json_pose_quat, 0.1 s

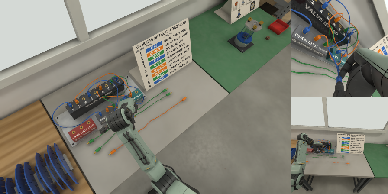R 665 19 118, -24 -32 -92, 93 -34 -12, 2, tips 21 40 128, 24 68 131, 8 54 76, -13 51 68. Base. Camera 384 187 948, 36 -30 -88, -52 -85 7
{"arm": {"position": [0.665, 0.019, 0.118], "rotation": [0.063, 0.794, 0.572, -0.194], "gripper": 0.002, "thumb": [0.021, 0.040, 0.128], "index": [0.024, 0.068, 0.131], "middle": [0.008, 0.054, 0.076], "ring": [-0.013, 0.051, 0.068]}, "base": [0.000, 0.000, 0.000]}

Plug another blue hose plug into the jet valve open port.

{"arm": {"position": [0.679, 0.055, 0.124], "rotation": [0.016, 0.778, 0.611, -0.141], "gripper": 0.000, "thumb": [0.023, 0.049, 0.125], "index": [0.026, 0.061, 0.127], "ring": [-0.013, 0.052, 0.068]}}
